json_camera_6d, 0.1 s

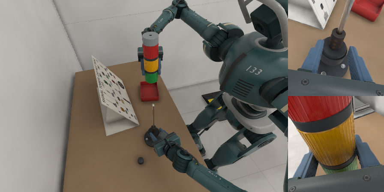R 31 -103 645, 3 90 -44, -100 4 2, 57. L 60 178 733, -37 -27 89, 89 -37 26, 42. Base. Camera 757, -5 -68 -73
{"right": {"position": [0.031, -0.103, 0.645], "rotation": [-0.037, -0.438, -0.898, -0.999, 0.042, 0.020], "gripper": 0.057}, "left": {"position": [0.060, 0.178, 0.733], "rotation": [-0.254, -0.890, -0.380, 0.893, -0.366, 0.261], "gripper": 0.042}, "base": [0.000, 0.000, 0.000]}

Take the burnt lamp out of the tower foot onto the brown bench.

{"right": {"position": [0.031, -0.104, 0.644], "rotation": [-0.038, -0.439, -0.898, -0.999, 0.044, 0.021], "gripper": 0.049}, "left": {"position": [0.049, 0.165, 0.750], "rotation": [-0.248, -0.895, -0.371, 0.894, -0.359, 0.270], "gripper": 0.042}, "base": [0.000, 0.000, 0.000]}
